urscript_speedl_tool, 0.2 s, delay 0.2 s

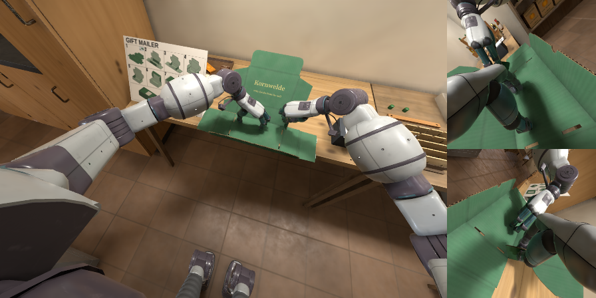R 296 578 500, 9 91 39, -95 -4 31, 0, tips 20 47 152, 29 64 155, 6 65 154. L 136 633 526, 6 99 13, -96 2 29, 84, tips 20 -5 153, 29 -108 155, 6 -111 154. Base. Head 18 59. Camera 1437, 0 86 51, 100 0 0

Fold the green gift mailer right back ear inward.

speedl(in_tool([0.082, 0.000, 0.011, -0.02, -0.63, 0.00]), a=5) # right
rq_move(254) # right
set_thumb([0.000, 0.000, 0.000]) # right
set_index([0.000, 0.000, 0.000]) # right
set_middle([0.000, 0.000, 0.000]) # right
speedl(in_tool([0.000, 0.000, 0.000, 0.00, 0.00, 0.00]), a=5) # left
rq_move(73) # left
set_thumb([0.000, 0.000, 0.000]) # left
set_index([0.000, 0.000, 0.000]) # left
set_middle([0.000, 0.000, 0.000]) # left
set_base([0.000, 0.000, 0.00])
set_head([0.00, 0.00])
